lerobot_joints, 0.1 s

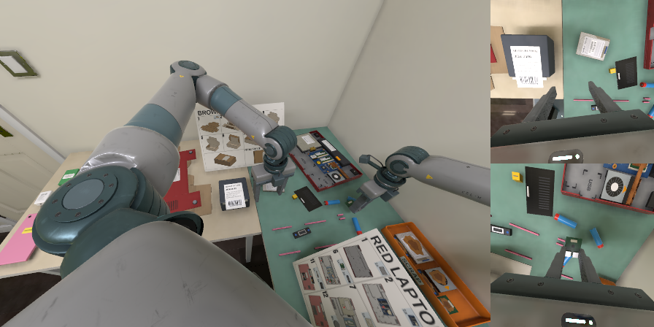R joints 91 23 -110 94 -90 71 7, 616 -92 73, -1 0 -100, 89 -45 -1, 32. L joints 91 45 -105 138 -101 80 152, 412 191 121, 0 1 -100, 85 -52 -1, 82. Torso joints 737. Base. Head 40 49. Camera 117 51 660, 50 43 -75, 64 -76 0
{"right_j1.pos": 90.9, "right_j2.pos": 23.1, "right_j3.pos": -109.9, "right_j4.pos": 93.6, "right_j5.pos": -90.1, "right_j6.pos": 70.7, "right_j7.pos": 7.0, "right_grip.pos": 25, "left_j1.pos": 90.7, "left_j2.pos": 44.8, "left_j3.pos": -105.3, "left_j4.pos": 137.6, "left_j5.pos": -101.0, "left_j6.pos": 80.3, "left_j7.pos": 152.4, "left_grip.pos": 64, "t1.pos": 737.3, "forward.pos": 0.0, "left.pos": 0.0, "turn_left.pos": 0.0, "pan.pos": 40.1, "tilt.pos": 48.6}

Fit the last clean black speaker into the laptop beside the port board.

{"right_j1.pos": 89.2, "right_j2.pos": 14.1, "right_j3.pos": -108.5, "right_j4.pos": 81.3, "right_j5.pos": -88.5, "right_j6.pos": 71.3, "right_j7.pos": 5.6, "right_grip.pos": 0, "left_j1.pos": 87.7, "left_j2.pos": 33.1, "left_j3.pos": -104.6, "left_j4.pos": 132.8, "left_j5.pos": -102.5, "left_j6.pos": 79.6, "left_j7.pos": 160.7, "left_grip.pos": 64, "t1.pos": 738.3, "forward.pos": 0.1, "left.pos": 0.0, "turn_left.pos": 0.0, "pan.pos": 40.1, "tilt.pos": 48.6}
